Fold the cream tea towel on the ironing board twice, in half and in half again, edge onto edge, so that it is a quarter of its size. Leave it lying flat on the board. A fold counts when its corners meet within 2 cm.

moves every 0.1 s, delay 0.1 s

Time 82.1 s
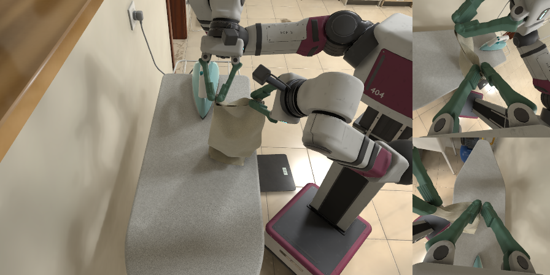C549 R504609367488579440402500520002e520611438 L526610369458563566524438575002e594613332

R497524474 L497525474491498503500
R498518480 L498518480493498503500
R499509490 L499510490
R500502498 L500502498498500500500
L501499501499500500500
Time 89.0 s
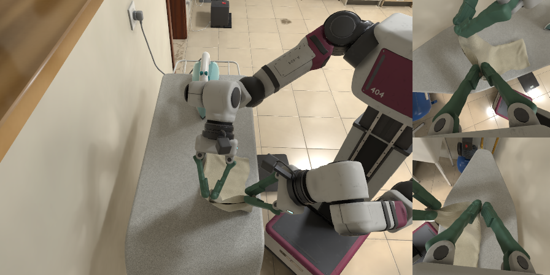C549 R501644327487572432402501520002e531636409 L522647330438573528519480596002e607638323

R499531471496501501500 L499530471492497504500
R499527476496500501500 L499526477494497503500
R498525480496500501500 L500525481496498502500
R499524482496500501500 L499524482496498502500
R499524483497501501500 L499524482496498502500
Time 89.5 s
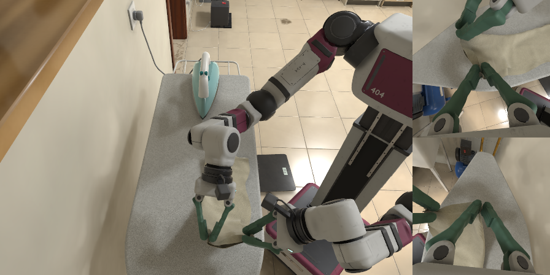C549 R500661312485567427402500520002e538640401 L521664315432572516516494599002e613644321

R498524483497501501500 L499523483497498502500
R499522483497500501500 L500522484497498502500
R499519486497500501500 L500519487497499501500
R499511493 L500511492
hold
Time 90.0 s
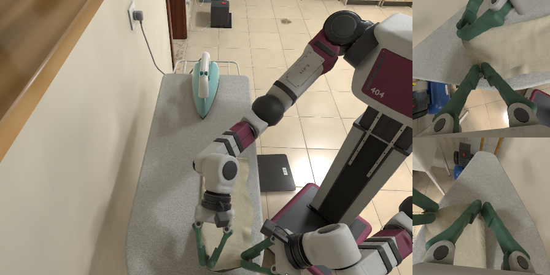C549 R499673302484563424402500520002e542638394 L521676306430570510513500599002e616646320

R500499500
hold
hold
hold
hold
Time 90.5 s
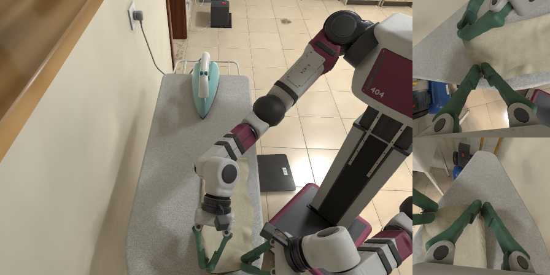C549 R499674302484562423402500520002e542638393 L521677305430571509513500599002e616646320

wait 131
R500500500500500500528
hold
hold
hold
hold
hold
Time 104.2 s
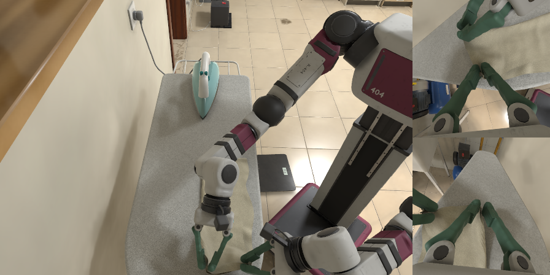C549 R499674302484562423402500520009e542638393 L521677305430571509513500599002e616646320

hold
hold
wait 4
R500500501
hold
hold
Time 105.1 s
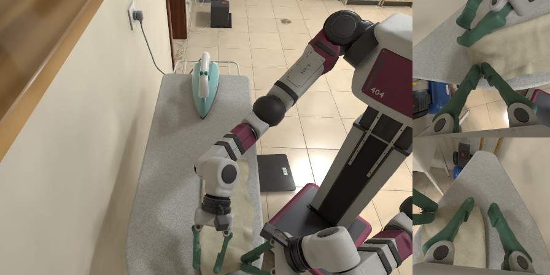C549 R499674302484562423402500520030e542638393 L521677305430571509513500599002e616646320

hold
R500485504500500500504
R501471509502501499511
R502466517507502496500
R502468526511504493516
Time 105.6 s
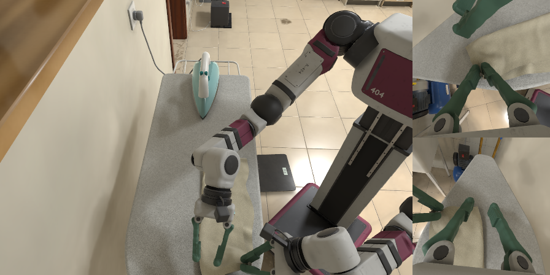C549 R499666305484564425402501521030e541639396 L521677305430571509513500599002e616646320

R503477532512507491500
R504486535512510490520
R506494538510512490500
R506499541508512489524
R507501542507512489500
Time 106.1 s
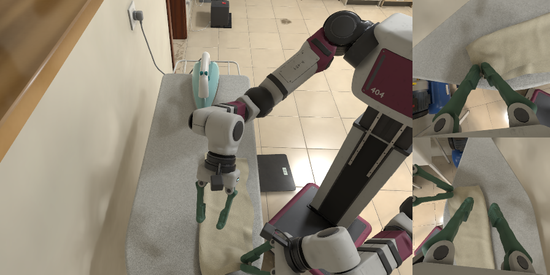C549 R502657323485580441409512539035e536638402 L521677305430571509513500599002e616645320

R507501542507513489519
R507502542507513489500
R507502542507513489504
R507504542507514490500
R507506543506515493500
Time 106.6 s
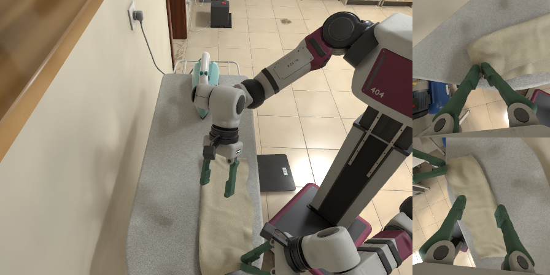C549 R506657347489588454425522562060e533641416 L521677305430571509513500599002e616646320

R507511544505516497500
R506516543505517499500
R506518543505517501500
R506518543505517502503
R506518542505517502500
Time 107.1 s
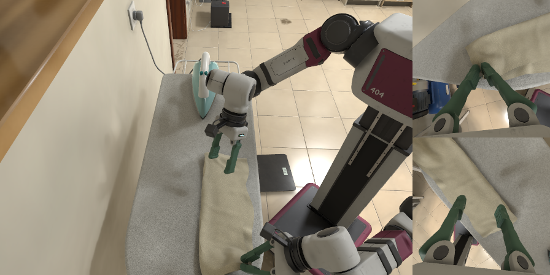C549 R509665370478592467449518584060e534647434 L521677305430571509513500599002e616646320

R506518542505517502500
R506517542505517501500
R506516540504516501500
R505513532503513502500
R504510523503509501500
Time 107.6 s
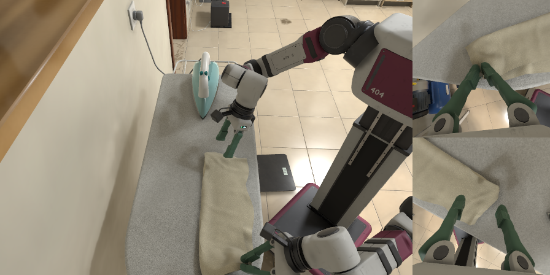C549 R513674393467593483477510597063e540649453 L521677305430571509513500599002e616646320

R502505512502505500500
hold
hold
hold
R506502496498501496493
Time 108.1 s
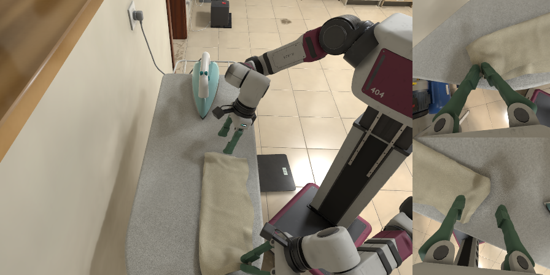C549 R514676397466593487483508598063e541649458 L521677305430571509513500599002e616646320

R513505492496504492481
R517506488494506489500
R520507485493506487470
R520507485493506486500
R519507487493506487476
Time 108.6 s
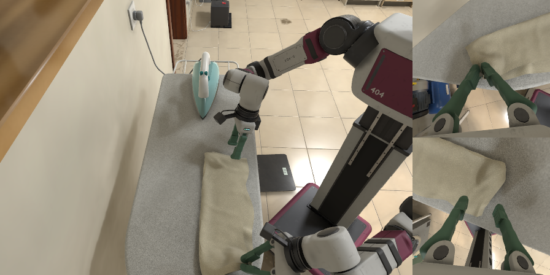C549 R522679391482596480494520598048e543652455 L521677305430571509513500599002e616646320

R515508490494505490500
R511509493496503493500
R507512496498502496500
R503514499
R501514500
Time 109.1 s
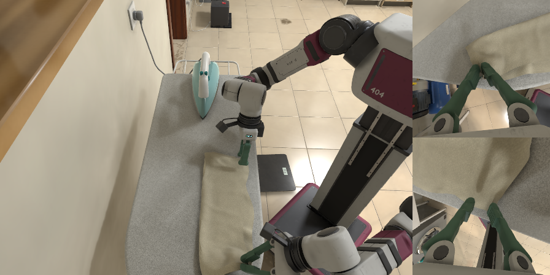C549 R528685387494596473505527596028e547657453 L521677305430571509513500599002e616646320

R501513500
R501508500
R500503501
hold
hold
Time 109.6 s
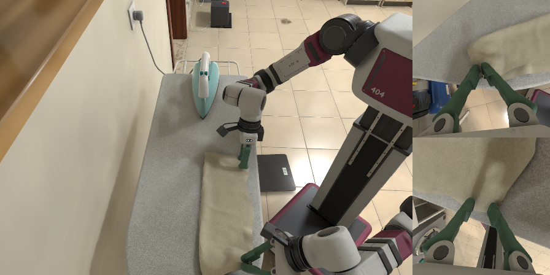C549 R528689387493596473505527596027e550659454 L521677305430570509513500599002e616645320

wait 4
R500502500
hold
hold
R500502503
R500502505
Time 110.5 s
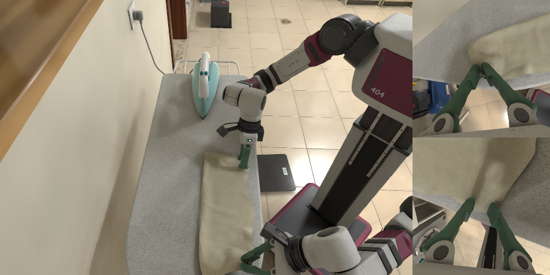C549 R528689387493596473505527596027e550660453 L521677305430570509513500599002e616646320

R500501506
R499501506
R499502505
hold
hold
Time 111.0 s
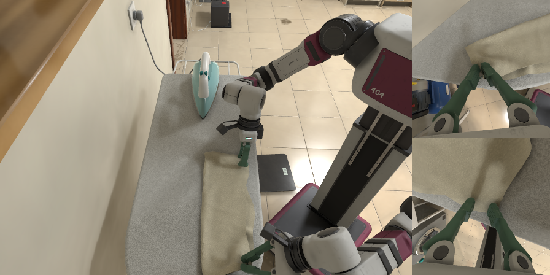C549 R528689389493596473505528596027e550658456 L521677305430570509513500599002e616646320

hold
hold
R498490502501499501505
R494480503503497504508
R488483504505495508500
R483493505506493511509
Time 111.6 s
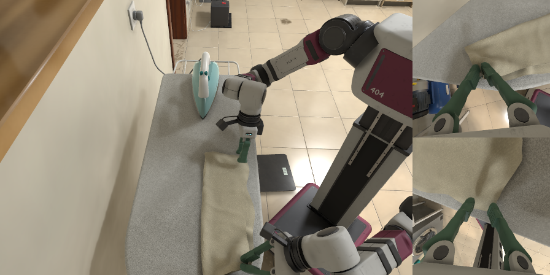C549 R526684390490596475501525597028e547656456 L520677305430571509513500599002e616646320

R481497506507492513500
R481498507508491514500
R481498506508492514500
R482498505507492513503
R486499505505493510500
